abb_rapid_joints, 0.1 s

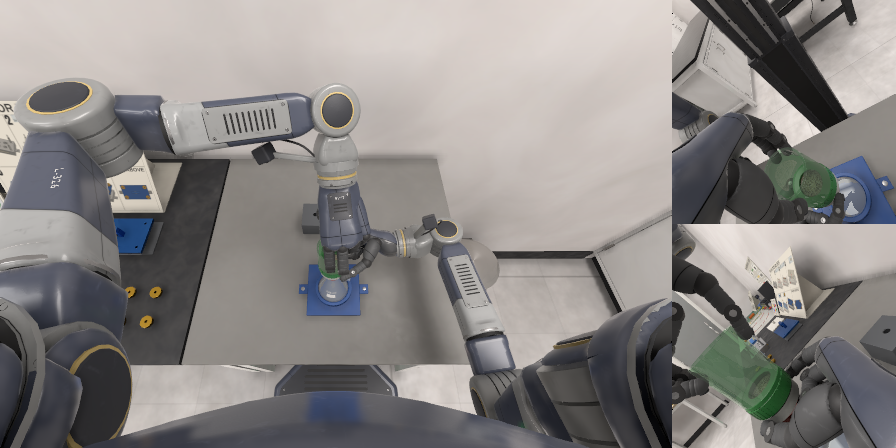R joints 76 11 -84 82 94 -87 -12, 318 2 154, -66 73 -15, 74 67 1, 30, tips 16 16 124, 15 78 125, 6 45 63, -10 43 56, -22 42 51. L joints 14 87 -94 88 123 -91 -98, 314 4 238, 0 -1 -100, 99 14 0, 47, tips 15 -14 125, 23 -77 125, 6 -76 125, -10 -43 56, -22 -42 51. Torso joints 710. Base. Head 0 60. Camera 100 0 704, 50 0 -87, 0 -100 0
T_ROB_R: MoveAbsJ [76.3,10.6,-84.4,82.5,94.0,-87.3,-11.8], vmax, fine, tool0;
T_ROB_R: g_MoveTo 29.9;
T_ROB_R: Set_thumb [16.1,16.5,124.4];
T_ROB_R: Set_index [14.7,78.2,125.1];
T_ROB_R: Set_middle [6.3,44.5,63.1];
T_ROB_R: Set_ring [-9.8,43.0,56.0];
T_ROB_R: Set_little [-21.9,41.8,50.6];
T_ROB_L: MoveAbsJ [13.8,86.7,-93.7,88.5,123.4,-91.0,-98.2], vmax, fine, tool0;
T_ROB_L: g_MoveTo 47.4;
T_ROB_L: Set_thumb [15.5,-14.1,124.6];
T_ROB_L: Set_index [23.5,-77.1,125.5];
T_ROB_L: Set_middle [5.5,-75.9,125.2];
T_ROB_L: Set_ring [-9.9,-42.6,55.9];
T_ROB_L: Set_little [-22.2,-42.1,51.3];
Set_torso [710.1];
Set_base [0.0,0.0,0.0];
Set_head [0.0,60.0];

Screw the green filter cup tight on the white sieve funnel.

T_ROB_R: MoveAbsJ [76.1,10.7,-84.4,82.5,94.0,-87.2,-11.6], vmax, fine, tool0;
T_ROB_R: g_MoveTo 14.4;
T_ROB_R: Set_thumb [18.4,49.0,115.4];
T_ROB_R: Set_index [18.1,47.1,116.9];
T_ROB_R: Set_middle [6.3,44.1,63.2];
T_ROB_R: Set_ring [-10.0,42.4,55.9];
T_ROB_R: Set_little [-21.5,41.8,50.5];
T_ROB_L: MoveAbsJ [6.3,87.1,-94.0,84.0,121.4,-100.7,-112.4], vmax, fine, tool0;
T_ROB_L: g_MoveTo 32.9;
T_ROB_L: Set_thumb [16.5,-47.1,116.5];
T_ROB_L: Set_index [22.0,-59.7,122.3];
T_ROB_L: Set_middle [5.4,-61.2,121.0];
T_ROB_L: Set_ring [-10.0,-42.1,56.4];
T_ROB_L: Set_little [-21.7,-41.7,51.6];
Set_base [-0.3,-0.1,0.0];
